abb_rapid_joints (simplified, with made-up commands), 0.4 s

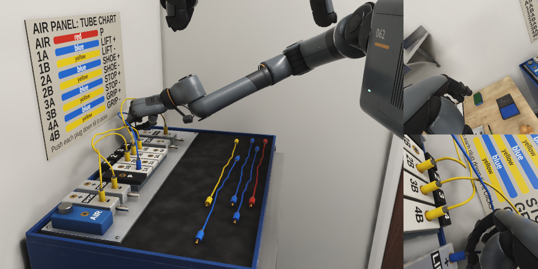R joints 23 69 -45 88 2 -23 46, 680 -423 66, 45 -36 -82, 87 38 32, 0, tips 15 38 108, 24 52 109, 6 45 63, -14 42 57. L joints 71 128 -44 114 -63 73 -164, 422 332 441, 0 0 -100, -100 0 0, 96, tips 17 13 122, 29 -106 123, 6 -107 125, -18 -107 121. Torso joints 796. Base. Camera 460 652 453, 1 -94 -35, -100 -1 0
T_ROB_R: MoveAbsJ [22.7,68.5,-44.5,88.4,2.1,-22.7,45.6], v10, fine, tool0;
T_ROB_R: g_MoveTo 0.0;
T_ROB_R: Set_thumb [14.9,38.1,107.6];
T_ROB_R: Set_index [24.4,51.9,108.8];
T_ROB_R: Set_middle [5.6,44.9,63.1];
T_ROB_R: Set_ring [-13.5,42.4,56.6];
T_ROB_L: MoveAbsJ [71.1,128.0,-44.3,113.8,-63.3,72.7,-164.4], v10, fine, tool0;
T_ROB_L: g_MoveTo 96.0;
T_ROB_L: Set_thumb [16.9,12.6,122.0];
T_ROB_L: Set_index [29.1,-106.0,123.5];
T_ROB_L: Set_middle [5.6,-106.9,124.6];
T_ROB_L: Set_ring [-18.0,-107.0,121.0];
Set_torso [796.3];
Set_base [0.0,0.0,0.0];

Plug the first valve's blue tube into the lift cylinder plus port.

T_ROB_R: MoveAbsJ [18.8,64.1,-36.3,89.3,8.2,-25.1,33.3], v100, fine, tool0;
T_ROB_R: Set_thumb [18.9,51.1,100.7];
T_ROB_R: Set_index [23.4,40.0,100.9];
T_ROB_R: Set_ring [-13.4,42.5,56.5];
T_ROB_L: MoveAbsJ [71.2,128.1,-44.2,113.8,-63.3,72.9,-164.4], v10, fine, tool0;
Set_torso [795.3];
